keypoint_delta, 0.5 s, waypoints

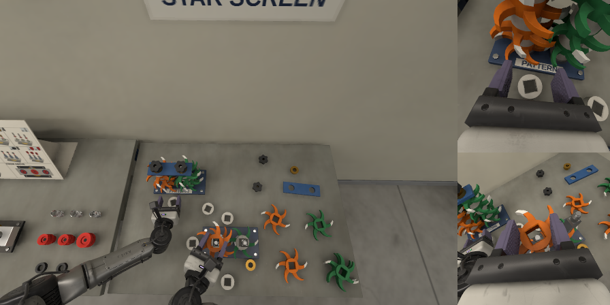R -43 664 -9, 38 45 81, 91 -1 -42, 51. L -251 845 152, -3 45 89, 100 0 3, 67. Base. Head 0 66. Camera 918, 0 91 41, 100 0 0

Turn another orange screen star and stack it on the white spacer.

R498604502511500496496500501 L502537501 B500500500 E500500
